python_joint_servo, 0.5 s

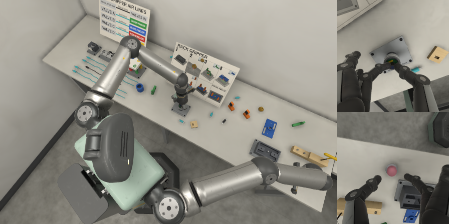R joints 96 21 131 45 60 33 77, 597 -577 68, 0 0 -100, -49 87 0, 51, tips 0 -36 145, 23 102 129, 0 33 147, -23 102 129. L joints 104 24 -125 103 -57 6 -119, 508 124 64, 1 -2 -100, -27 -96 1, 6, tips 0 12 143, 23 -78 145, 0 -12 146, -23 -78 145. Torso joints 789. Base. Camera 122 -214 1178, 24 30 -92, 72 -69 -4
right.servo_j([1.675, 0.368, 2.284, 0.791, 1.049, 0.575, 1.349])
right.gripper.move(0.051)
right.move_thumb(0.000, -0.036, 0.145)
right.move_index(0.023, 0.102, 0.129)
right.move_middle(0.000, 0.033, 0.147)
right.move_ring(-0.023, 0.102, 0.129)
left.servo_j([1.816, 0.412, -2.188, 1.790, -0.999, 0.104, -2.078])
left.gripper.move(0.006)
left.move_thumb(0.000, 0.012, 0.143)
left.move_index(0.023, -0.078, 0.145)
left.move_middle(0.000, -0.012, 0.146)
left.move_ring(-0.023, -0.078, 0.145)
torso.move(0.789)
base.move(0.000, 0.000, 0.000)

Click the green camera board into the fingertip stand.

right.servo_j([1.680, 0.365, 2.278, 0.799, 1.051, 0.571, 1.347])
right.gripper.move(0.052)
right.move_middle(0.000, 0.034, 0.147)
left.servo_j([1.820, 0.414, -2.187, 1.795, -1.005, 0.106, -2.075])
left.gripper.move(0.009)
left.move_thumb(0.000, 0.013, 0.143)
left.move_middle(0.000, -0.014, 0.146)
